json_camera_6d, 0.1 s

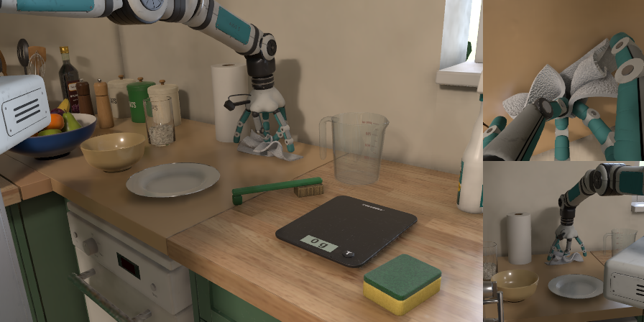R 74 -59 1223, 12 91 40, 60 -39 70, 6, tips 0 -1 145, 89 -29 145, 12 11 144, -11 11 144, -89 -29 145. Camera 390, -5 -94 -32
{"arm": {"position": [0.074, -0.059, 1.223], "rotation": [-0.794, -0.158, 0.587, 0.597, -0.386, 0.703], "gripper": 0.006, "thumb": [0.000, -0.001, 0.145], "index": [0.089, -0.029, 0.145], "middle": [0.012, 0.011, 0.144], "ring": [-0.011, 0.011, 0.144], "little": [-0.089, -0.029, 0.145]}}

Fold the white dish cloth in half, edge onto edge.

{"arm": {"position": [0.073, -0.059, 1.221], "rotation": [-0.794, -0.157, 0.587, 0.597, -0.387, 0.703], "gripper": 0.019, "thumb": [0.000, 0.029, 0.117], "index": [0.089, -0.029, 0.145], "middle": [-0.007, -0.010, 0.126], "ring": [0.007, -0.010, 0.126], "little": [-0.089, -0.029, 0.145]}}
